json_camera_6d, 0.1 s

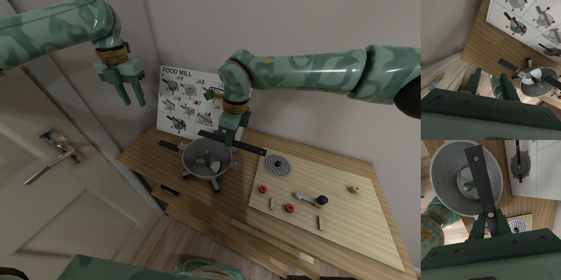R 65 -1 457, 1 69 72, 41 -66 63, 25. L -247 -126 458, 1 68 73, 99 10 -10, 42. Base. Camera 494, 0 -69 -73
{"right": {"position": [0.065, -0.001, 0.457], "rotation": [-0.912, -0.288, 0.290, 0.409, -0.661, 0.629], "gripper": 0.025}, "left": {"position": [-0.247, -0.126, 0.458], "rotation": [0.143, -0.723, 0.676, 0.990, 0.100, -0.103], "gripper": 0.042}, "base": [0.000, 0.000, 0.000]}

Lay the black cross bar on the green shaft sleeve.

{"right": {"position": [0.025, -0.005, 0.458], "rotation": [-0.913, -0.293, 0.285, 0.409, -0.664, 0.627], "gripper": 0.000}, "left": {"position": [-0.247, -0.126, 0.458], "rotation": [0.143, -0.723, 0.676, 0.990, 0.099, -0.104], "gripper": 0.042}, "base": [0.000, 0.000, 0.000]}
